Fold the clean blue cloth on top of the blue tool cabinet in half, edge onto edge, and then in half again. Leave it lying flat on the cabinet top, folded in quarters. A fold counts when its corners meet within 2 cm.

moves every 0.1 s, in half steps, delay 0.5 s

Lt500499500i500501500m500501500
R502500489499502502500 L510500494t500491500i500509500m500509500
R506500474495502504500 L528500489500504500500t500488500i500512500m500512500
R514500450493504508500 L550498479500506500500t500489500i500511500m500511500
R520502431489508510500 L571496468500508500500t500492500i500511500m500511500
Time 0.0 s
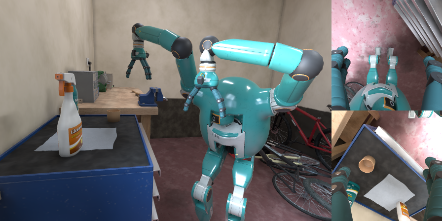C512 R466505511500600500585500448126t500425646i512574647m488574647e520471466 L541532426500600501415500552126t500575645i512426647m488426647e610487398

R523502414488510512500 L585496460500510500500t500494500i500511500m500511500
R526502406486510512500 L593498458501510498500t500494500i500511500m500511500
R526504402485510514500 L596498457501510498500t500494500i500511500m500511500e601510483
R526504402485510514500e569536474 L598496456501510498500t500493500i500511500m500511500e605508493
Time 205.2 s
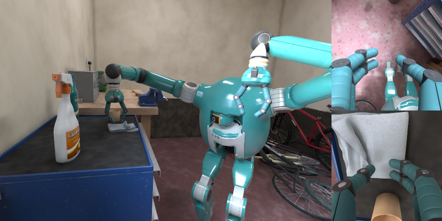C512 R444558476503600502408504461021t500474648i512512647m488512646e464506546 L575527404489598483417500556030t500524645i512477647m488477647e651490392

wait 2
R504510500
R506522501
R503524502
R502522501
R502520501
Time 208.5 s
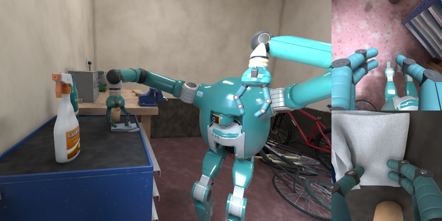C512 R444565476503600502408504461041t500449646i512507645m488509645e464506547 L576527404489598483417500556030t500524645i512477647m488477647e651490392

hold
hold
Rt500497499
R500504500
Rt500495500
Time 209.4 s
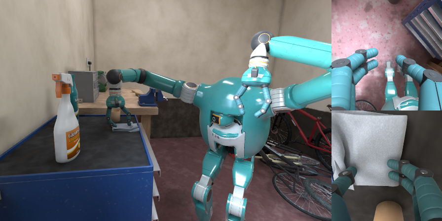C512 R445565476503600502408504461055t500437645i512509645m488510645e464506547 L576527404489598483417500556030t500524645i512477647m488477647e651490392

Rt500495499
Rt500495499
Rt500495499
hold
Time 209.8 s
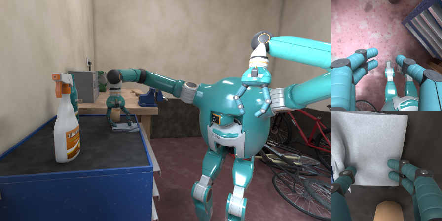C512 R445565476503600502408504461055t500437648i512509645m488510645e464506547 L576527404489598483417500556030t500524645i512477647m488477647e651490392

Rt500496499
Rt500496499
Rt500496499
Rt500496499
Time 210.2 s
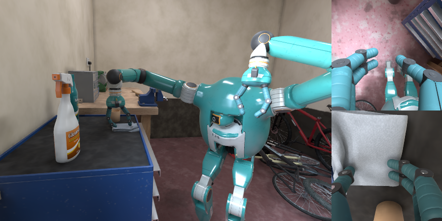C512 R445565476503600502408504461060t500432647i512509645m488510645e464506547 L576527404489598483417500556030t500524645i512477647m488477647e651490392

Rt500496498
Rt500495498
hold
hold
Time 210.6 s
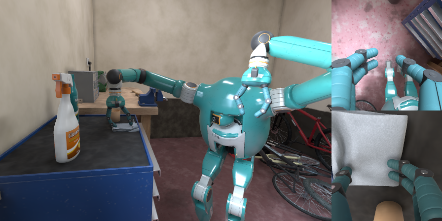C512 R445565476503600502408504461066t500426646i512509645m488510645e464506547 L576527404489598483417500556030t500524645i512477647m488477647e651490392

Rt500495498
hold
R495504497
R487504495
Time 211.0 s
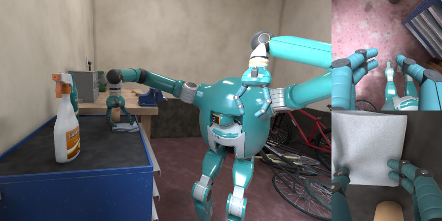C512 R445565476503600502408504461069t500423645i512509645m488510645e464506547 L576527404489598483417500556030t500524645i512477647m488477647e651490392

R482504494
R480504495
R478504494500502500500
R478504494
R486504496500500500500
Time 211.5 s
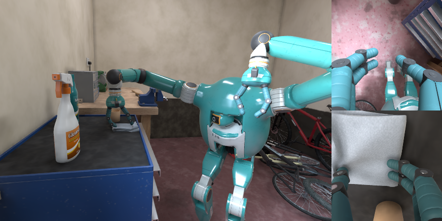C512 R444565476503600502408504461070t500421644i512508645m488509645e464507546 L576527404489598483417500556030t500524645i512477647m488477647e651490392

R494504499
hold
hold
R500490500
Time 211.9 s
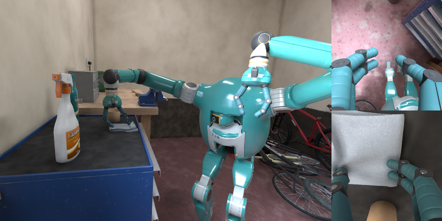C512 R439565474504600501408504462070t500421644i512508645m488508645e463507544 L576527404489598483417500556030t500524645i512477647m488477647e651490392

R502476501
R502468501
R503466502
R508466502
R513468505
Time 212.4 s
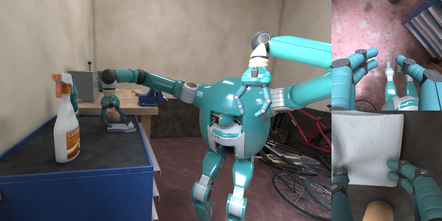C512 R439564474503600502408504461073t500420644i512509646m488510645e463507543 L575527404489598483417500556030t500524645i512477647m488477647e651490392

R523466512
R535464519
R550462525499502502500
R557462529
